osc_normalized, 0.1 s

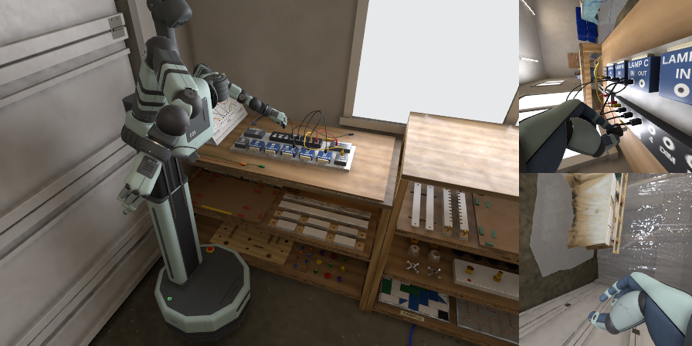R 353 -530 527, -55 -32 -77, 51 -86 0, 11, tips 13 22 104, 13 56 105, 6 37 62, -8 34 55. L 208 599 147, 16 62 -77, -99 14 -10, 1, tips 13 -30 104, 13 -48 105, 6 -38 52, -8 -37 47. Base. Camera 864 -879 996, -39 71 -58, 89 46 -3

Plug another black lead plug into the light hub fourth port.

[0.000, 0.002, 0.001, 0.000, 0.000, 0.000, 0.72, 0.000, 0.000, 0.000, 0.000, 0.000, 0.000, 0.000, 0.000, 0.000, 0.000, 0.000, 0.000, 0.008, 0.034, -0.064, 0.012, -0.007, -0.019, 1.00, 0.000, 0.025, 0.013, -0.003, -0.025, 0.013, 0.000, 0.000, 0.000, 0.000, 0.000, 0.000, 0.000, 0.000, 0.000]
